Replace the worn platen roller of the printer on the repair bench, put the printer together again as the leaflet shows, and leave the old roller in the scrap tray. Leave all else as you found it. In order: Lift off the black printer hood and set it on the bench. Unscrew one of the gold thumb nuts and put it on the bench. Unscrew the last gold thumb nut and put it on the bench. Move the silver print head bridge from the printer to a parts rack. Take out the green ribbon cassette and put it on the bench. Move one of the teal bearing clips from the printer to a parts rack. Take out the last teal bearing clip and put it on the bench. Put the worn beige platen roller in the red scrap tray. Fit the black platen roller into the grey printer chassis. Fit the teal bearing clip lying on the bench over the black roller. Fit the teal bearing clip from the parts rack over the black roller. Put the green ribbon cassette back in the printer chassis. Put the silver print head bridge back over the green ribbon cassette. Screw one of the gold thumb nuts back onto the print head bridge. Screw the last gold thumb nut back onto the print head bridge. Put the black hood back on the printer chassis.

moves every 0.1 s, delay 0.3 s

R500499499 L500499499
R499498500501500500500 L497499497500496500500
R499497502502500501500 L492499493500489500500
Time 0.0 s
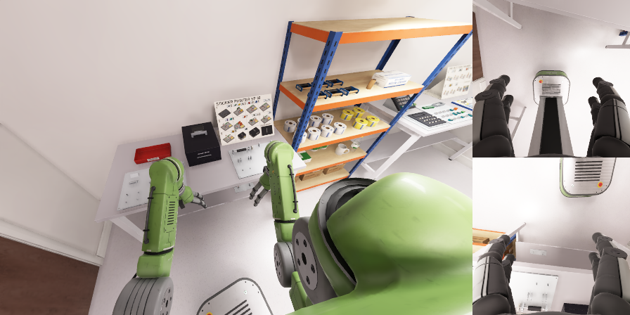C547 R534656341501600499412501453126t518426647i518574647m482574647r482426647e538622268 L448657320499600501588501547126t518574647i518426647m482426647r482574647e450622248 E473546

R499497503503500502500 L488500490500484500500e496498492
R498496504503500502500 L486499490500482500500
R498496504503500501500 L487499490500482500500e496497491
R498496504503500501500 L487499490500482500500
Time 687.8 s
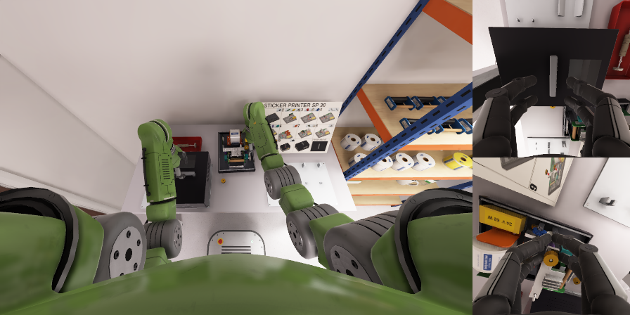C561 R516681368500600501542501409000t518494647i518507647m482518647r482480646e536622293 L436661324499600500499500600046t518531647i518469647m482469646r482531647e449621250 E500560

Rt500531477i500457463
Rt500530477m500454466r500546468
hold
R502498500
hold
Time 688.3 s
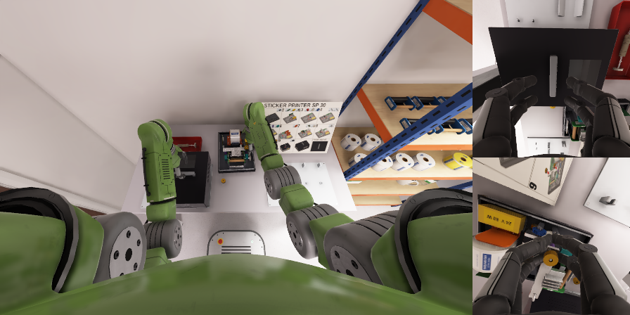C561 R516681367500600501542501409000t518497645i518506645m482515645r482482645e537622293 L436661324499600500499500600046t518531647i518469647m482469646r482531647e449621250 E500560

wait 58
Rt500526481i500461468m500457471r500543472
R503498501t500509492i500480486m500474487r500527487
R503497501t500488501i500506499m500498499r500504499
R503497501t500482502i500518502m500507501r500495501
Rt500484503m500507501r500495501
Rm500506501r500495501
Rm500503500r500498500
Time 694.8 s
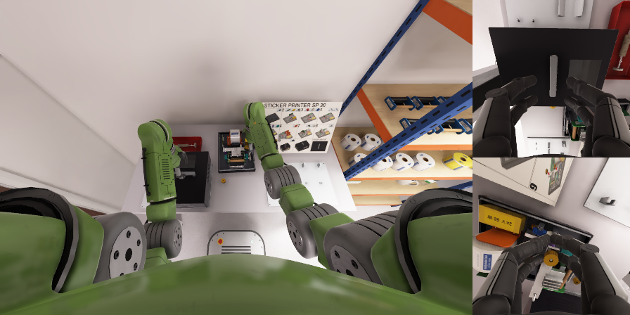C561 R517681368500600501542501409000t518490644i518507643m482518646r482481646e537622293 L436661324499600500499500600046t518531647i518469647m482469646r482531647e449621250 E500560

Rm500501500
Rt500503500i500497500m500496500r500503500
Rt500506500i500495500m500495500r500505500
Ri500495500m500494500
Rt500505500i500495500m500494500r500505500
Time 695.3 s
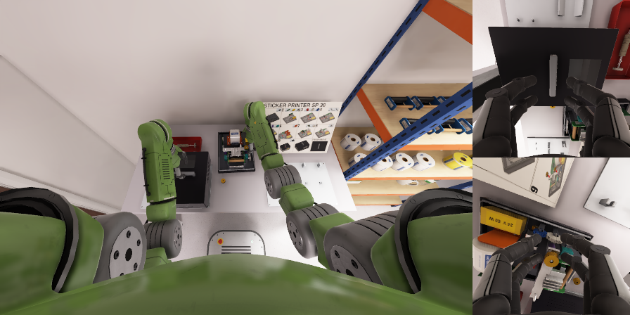C561 R517680368500600501542501409029t518477647i518523647m482524647r482477646e536621293 L436661324499600500499500600046t518531647i518469647m482469646r482531647e449621250 E500560

Rt500505500i500495500m500499500r500501500
Rt500505500i500495500r500499500
Rt500505500i500495500r500500499
Rt500505500i500495500
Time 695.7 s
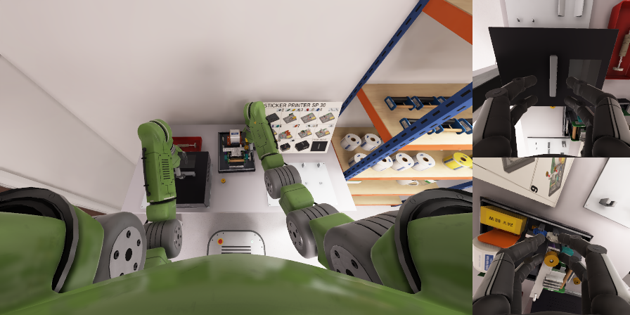C561 R517680368500600501542501409018t518484647i518518647m482519647r482481647e536621293 L436661324499600500499500600046t518531647i518469647m482469646r482531647e449621250 E500560

Rt500505500i500495500
Rt500505500i500495500r500499500
Rt500504500i500495500
Rt500503498i500495498m500493498r500504499
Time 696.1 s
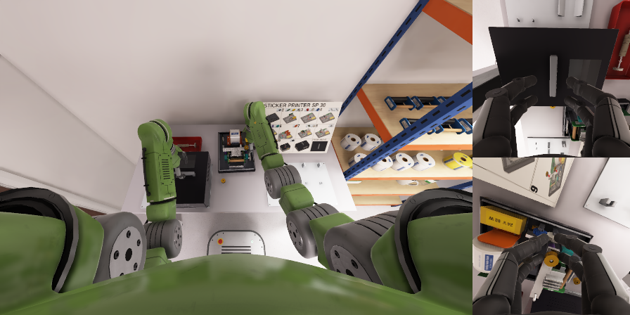C561 R517680368500600501542501409005t518490647i518512647m482520647r482480646e536621293 L436661324499600500499500600046t518531647i518469647m482469646r482531647e449621250 E500560

Rt500514492i500480489m500477490r500521492
Rt500525484i500465475m500461478r500537480
Rt500532476i500456462m500452465r500547468
Rr500546468
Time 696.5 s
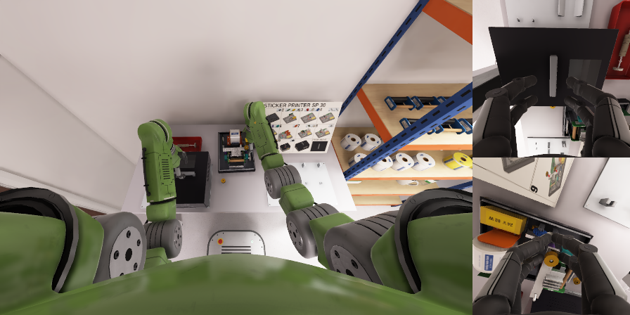C561 R517680368500600501542501409000t518494647i518508647m482519647r482480646e536621293 L436661324499600500499500600046t518531647i518469647m482469646r482531647e449621250 E500560

Ri500457463
hold
hold
hold
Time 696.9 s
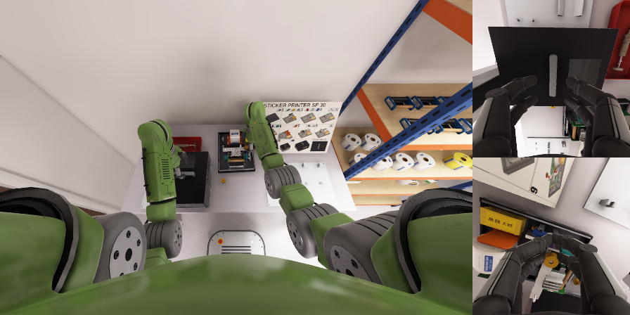C561 R517681368500600501542501409000t518497645i518506645m482516646r482483645e536621293 L436661324499600500499500600046t518531647i518469647m482469646r482531647e449621250 E500560

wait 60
Rt500524483i500463471m500459473r500540475
Rt500505495i500485490m500479490r500521491
Rt500485501i500511500m500501499r500499500
Rt500481502i500518502m500507501r500493501
Rm500507501r500493501
Rm500506500r500494501
Rm500502500r500498500
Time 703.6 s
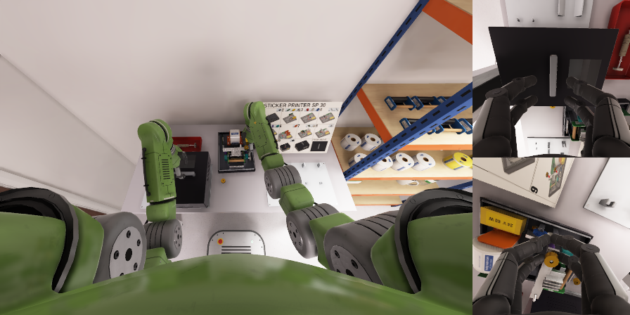C561 R517680368500600501542501409003t518489645i518508644m482519646r482481646e536621293 L436661324499600500499500600046t518531647i518469647m482469646r482531647e449621250 E500560

hold
Rm500499500r500501500
hold
hold
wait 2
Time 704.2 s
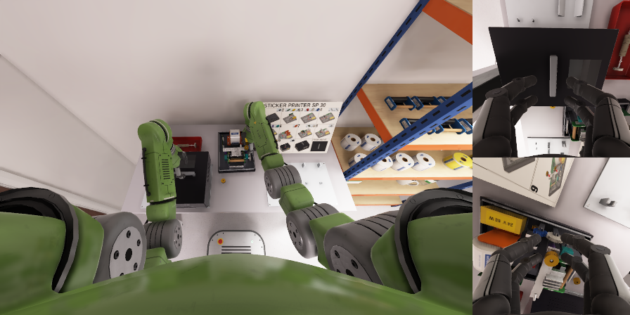C561 R517680368500600501542501409030t518477647i518523647m482524647r482476647e536621293 L436661324499600500499500600046t518531647i518469647m482469646r482531647e449621250 E500560

R500500498
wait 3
R500499499
hold
hold
R500499499
hold
hold
Rt500505500i500495500m500495500r500505500
hold
Rt500505500i500495500m500495500r500505500
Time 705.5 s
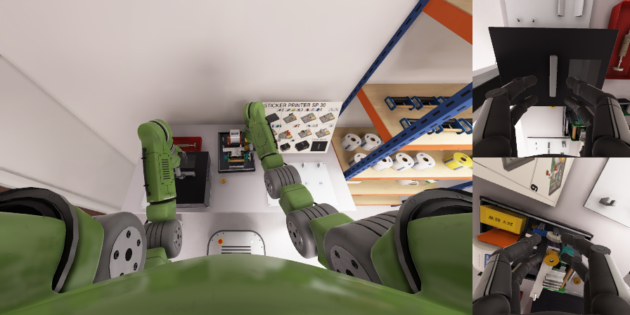C561 R516680368500600501542501409030t518477647i518523647m482524647r482476647e536621293 L436661324499600500499500600046t518531647i518469647m482469646r482531647e449621250 E500560

Rt500505500i500495500m500495500r500505500
Rt500505500i500495500m500499500r500501500
Rt500505500i500495500m500500499
Rt500505500i500495500
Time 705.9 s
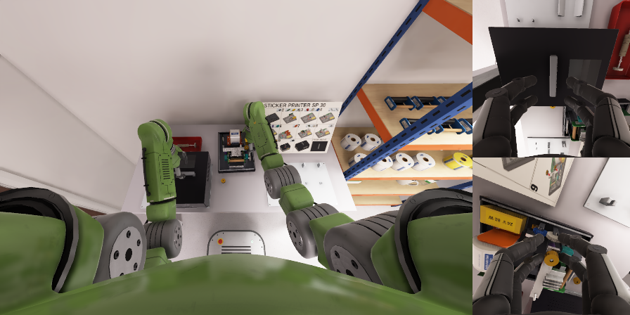C561 R516680368500600501542501409020t518482647i518518647m482520647r482481647e536621293 L436661324499600500499500600046t518531647i518469647m482469646r482531647e449621250 E500560

Rt500505500i500495500
Rt500505500i500494500
Rt500505500i500494500m500500501
Rt500505500i500494500
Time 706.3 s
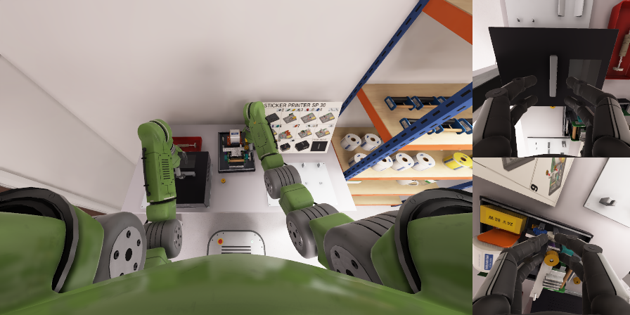C561 R516680368500600501542501409007t518489647i518512647m482520646r482481647e536621293 L436661324499600500499500600046t518531647i518469647m482469646r482531647e449621250 E500560

Rt500506497i500490495m500489497r500512496
Rt500516490i500475484m500473488r500528487
Rt500526482i500463471m500460476r500541475
Rt500528480i500461468m500458472r500544471
hold
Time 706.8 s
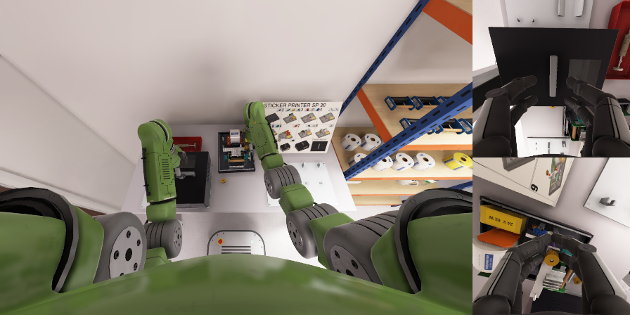C561 R516680368500600501542501409000t518494646i518506646m482519647r482482647e536621293 L436661324499600500499500600046t518531647i518469647m482469646r482531647e449621250 E500560

Rm500459473
hold
hold
hold
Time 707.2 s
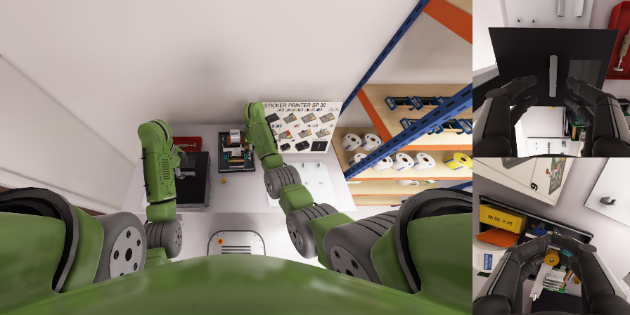C561 R516681368500600501542501409000t518496645i518505645m482517645r482484646e536622293 L436661324499600500499500600046t518531647i518469647m482469646r482531647e449621250 E500560

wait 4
R502498499501503500500
R503498498501507500500
R503498498500509500500
R503498498500510500500
R503498498500509500500
R503498498500509500500
R502498498500509500500
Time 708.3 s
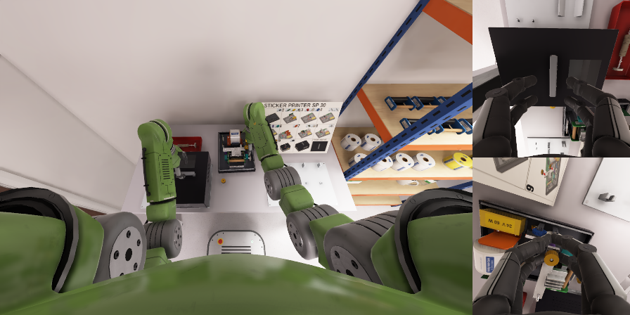C561 R516681367500600502535501406000t518496645i518505645m482517645r482484646e537622292 L436661324499600500499500600046t518531647i518469647m482469646r482531647e449621250 E500560

R502498498500510500500
R502498498500510500500
R502498498500509500500
R503498498500509500500
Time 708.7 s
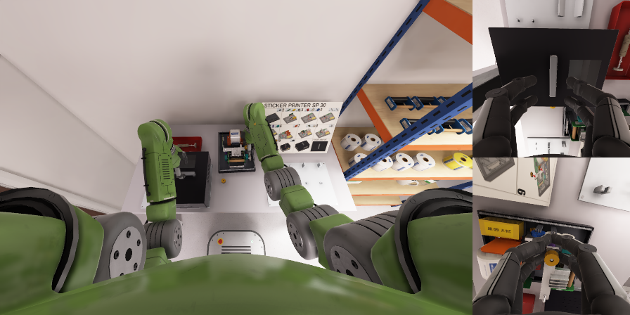C561 R517681367501600501523501403000t518496645i518505645m482517645r482484646e537623292 L436661324499600500499500600046t518531647i518469647m482469646r482531647e449621250 E500560

R503498498500509500500
R503498498500510500500
R502498498500510500500
R502498498500510500500
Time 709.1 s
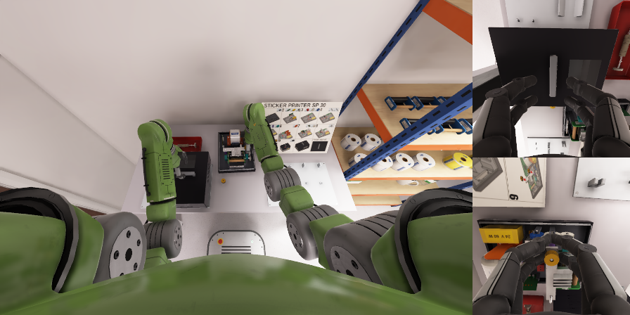C561 R517681366501600501510501400000t518496645i518505645m482517645r482484646e537623291 L436661324499600500499500600046t518531647i518469647m482469646r482531647e449621250 E500560

R502498498500509500500
R502498498500509501500
R502498498500509501500
R502498497500510500500
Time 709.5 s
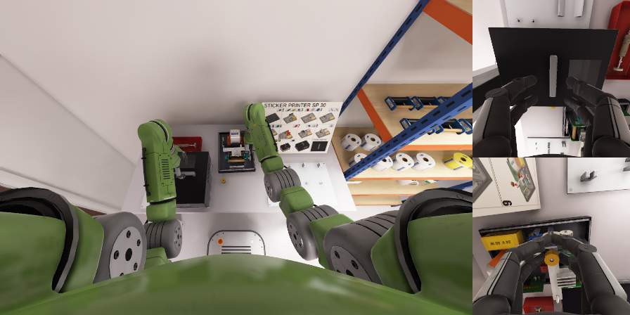C561 R517681366501600501496501400000t518496645i518505645m482517645r482484646e537624291 L436661324499600500499500600046t518531647i518469647m482469646r482531647e449621250 E500560

R502498497500510500500
R502498497500509500500
R502498497500509500500
R502498498500506500500
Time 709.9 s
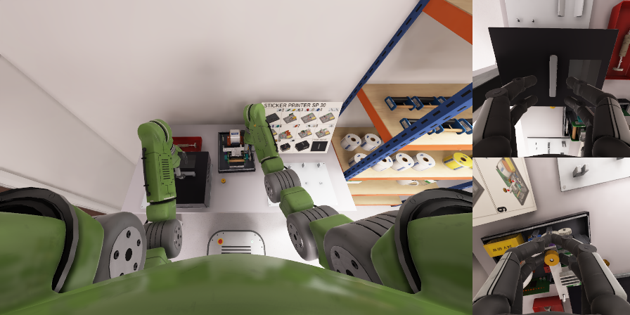C561 R517681365501600501484501401000t518496645i518505645m482517645r482484646e537624291 L436661324499600500499500600046t518531647i518469647m482469646r482531647e449621250 E500560

hold
hold
hold
hold
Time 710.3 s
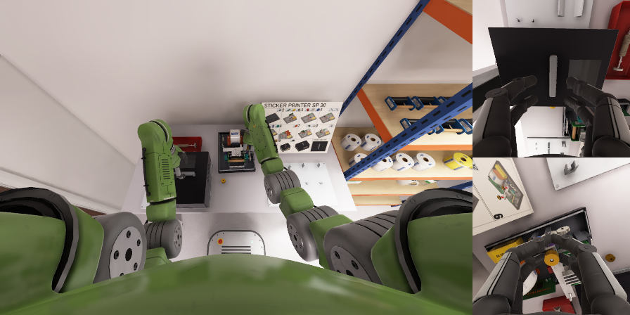C561 R517681365501600501472501404000t518496645i518505645m482517645r482484646e537625290 L436661324499600500499500600046t518531647i518469647m482469646r482531647e449621250 E500560

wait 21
R501499499 L501496499
hold
hold
hold
hold
R501499499 L501497498
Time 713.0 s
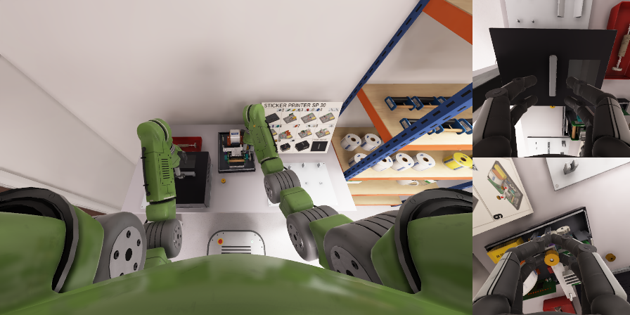C561 R516681365501600501472501404000t518496645i518505645m482517645r482484646e537625290 L436660324499600500499500600046t518531647i518469647m482469646r482531647e449620250 E500560

hold
Rr500542472
hold
L501497499
hold
